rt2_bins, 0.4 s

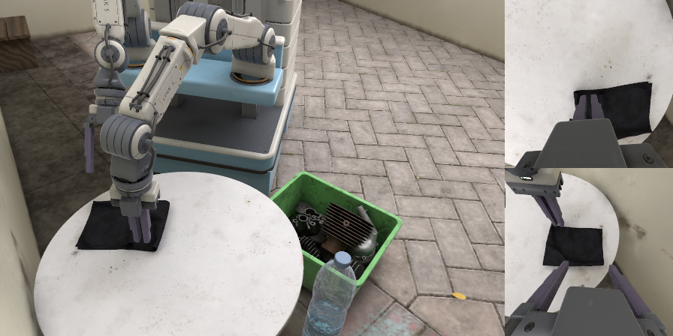R 738 -36 416, 54 9 -84, 17 -98 0, 78. L 855 85 356, 0 -4 -100, 17 -98 4, 8. Camera 1322 392 960, -77 -14 -62, -21 98 4

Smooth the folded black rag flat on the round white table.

0 128 128 128 128 128 128 7 128 128 118 128 128 128 204
